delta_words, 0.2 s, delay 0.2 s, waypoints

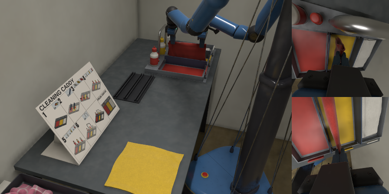R 368 728 1689, 9 97 24, 32 -26 91, 5. L 183 729 1752, 10 96 24, 32 -26 91, 7. Base. Camera 1708, 0 56 83, 100 0 0

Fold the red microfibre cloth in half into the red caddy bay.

R left 7 down 21 near 21 tipnear 2 tipleft 2 close 5 L left 7 down 20 near 20 tipnear 1 tipleft 2 close 3 B500500500
